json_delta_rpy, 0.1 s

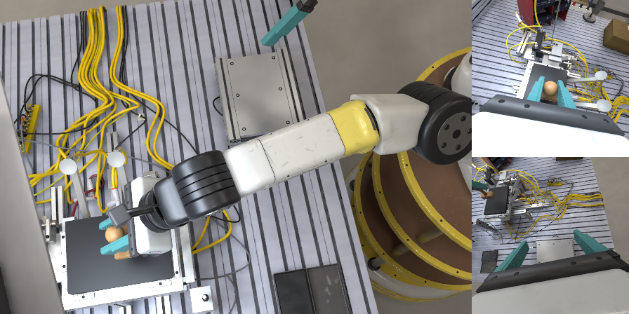R 610 -219 345, 57 8 -82, 14 -99 0, 109. L 920 120 258, 67 0 -74, 0 -100 0, 30. Camera 734 306 1037, -5 -35 -93, -99 16 -1

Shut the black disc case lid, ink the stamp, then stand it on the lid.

{"left": {"position": {"x": 2.4, "y": -0.1, "z": -5.5}, "grip": 0.22}}
